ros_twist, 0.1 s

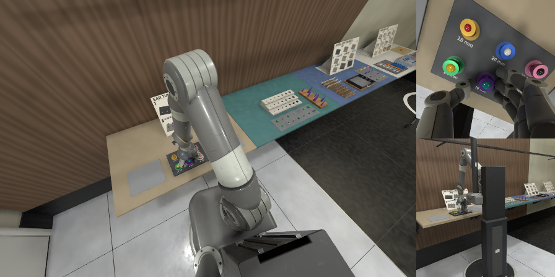R 432 145 43, 1 0 -100, 61 -79 0, 40, tips 0 -32 176, 30 30 178, 0 31 178, -30 30 178. Base. Camera 10 136 871, 55 -16 -82, -28 -96 0

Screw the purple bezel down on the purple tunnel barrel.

twist: {linear: {x: -0.001, y: -0.004, z: 0.000}, angular: {x: 0.00, y: 0.03, z: 2.26}}
gripper: {position: 0.040}
thumb: {thumb_x: 0.000, thumb_y: 0.000, thumb_z: 0.000}
index: {index_x: 0.000, index_y: 0.000, index_z: 0.000}
middle: {middle_x: 0.000, middle_y: 0.000, middle_z: 0.000}
ring: {ring_x: 0.000, ring_y: 0.000, ring_z: 0.000}
cmd_vel: {linear: {x: 0.000, y: 0.000}, angular: {z: 0.00}}
